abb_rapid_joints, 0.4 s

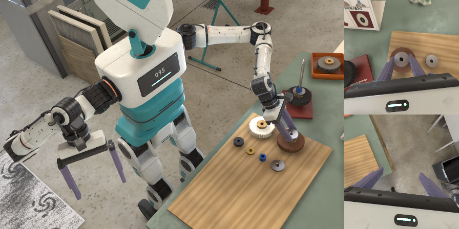R joints 145 81 -101 113 98 -115 54, 368 -443 339, 31 -14 -94, -42 -91 0, 128. L joints 83 47 -89 104 55 -80 80, 576 261 81, 47 17 -87, 34 -94 0, 50. Torso joints 384. Camera 982 -548 1166, -57 39 -72, 68 72 -15
T_ROB_R: MoveAbsJ [144.9,81.2,-101.3,112.7,97.7,-115.1,54.3], vmax, fine, tool0;
T_ROB_R: g_MoveTo 128.0;
T_ROB_L: MoveAbsJ [83.4,47.5,-89.5,103.8,55.2,-80.5,79.8], vmax, fine, tool0;
T_ROB_L: g_MoveTo 49.7;
Set_torso [384.5];

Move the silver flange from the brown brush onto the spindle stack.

T_ROB_R: MoveAbsJ [145.2,81.0,-101.4,112.5,97.9,-115.2,54.3], vmax, fine, tool0;
T_ROB_L: MoveAbsJ [89.6,53.2,-85.8,108.4,62.1,-86.0,75.2], vmax, fine, tool0;
T_ROB_L: g_MoveTo 43.9;
Set_torso [382.9];
